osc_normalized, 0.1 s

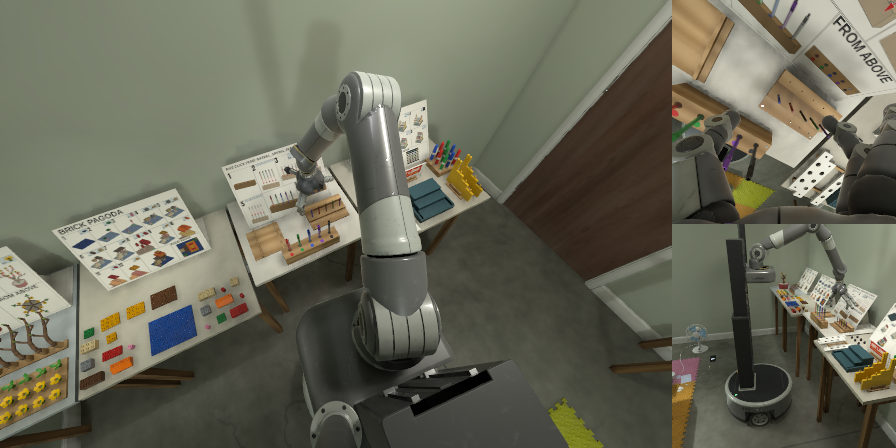R 670 4 942, 10 -1 -99, 66 -74 7, 114, tips 0 -73 176, 30 125 157, 0 64 178, -30 125 157. Base. Head -20 58. Camera 5 133 1810, 50 -18 -85, -34 -94 0

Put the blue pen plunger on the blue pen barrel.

[0.000, 0.000, -0.041, 0.000, 0.000, 0.000, -0.28, 0.000, 0.016, 0.001, 0.000, 0.000, 0.000, 0.000, -0.022, 0.000, 0.000, 0.000, 0.000, 0.000, 0.000, 0.000, 0.000, 0.000]
